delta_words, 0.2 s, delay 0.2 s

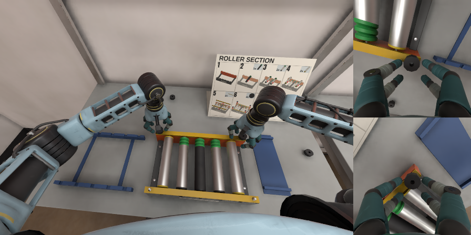R 256 516 265, 0 100 0, 65 0 -76, 37, tips 18 -27 131, 19 27 131, -19 27 131, -19 -27 131. L -76 516 323, 0 100 0, -98 0 -18, 38, tips 19 27 131, 19 -27 131, -19 -27 131, -19 27 131. Base. Camera 613, 0 81 58, 100 0 0

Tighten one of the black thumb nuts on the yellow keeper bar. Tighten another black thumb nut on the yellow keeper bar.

R right 0 cw 4 close 20t500509500i500492500m500493500r500507500 L right 2 cw 3 close 27t500491498i500514497m500514497r500487497 B500500500
